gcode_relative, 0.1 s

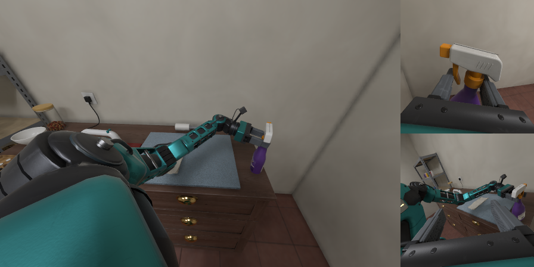R 347 -53 386, -5 99 -10, 99 4 -14, 94. L 593 219 198, 44 -88 -18, -90 -44 0, 53. Camera 99 66 532, 54 62 -56, 75 -66 0

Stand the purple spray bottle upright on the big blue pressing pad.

T2 G91 G1 X-10.6 Y14.3 Z1.3 A0.3 B0.2 C-0.4 S40.9
